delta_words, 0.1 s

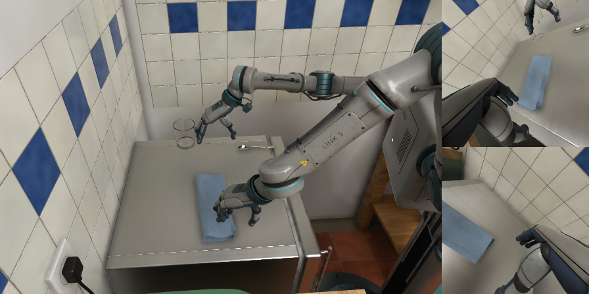R -26 634 840, 6 100 1, -99 6 -11, 93, tips 15 -10 122, 21 103 119, 4 105 123, -13 105 119, -28 102 98. L 37 635 515, 4 100 -3, 85 -5 -53, 50, tips 15 -15 122, 21 -80 123, 4 -80 123, -12 -80 119, -28 -82 106. Camera 1609, -1 62 78, 100 2 0

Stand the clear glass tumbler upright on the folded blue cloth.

R left 31 up 11 away 43 cw 7 tipleft 1t500501500i500500500m500500500r500500500l500500500 L right 2 up 20 near 21 tipaway 1 cw 3 open 1t500500500i500500500m500500500r500500500l500500500
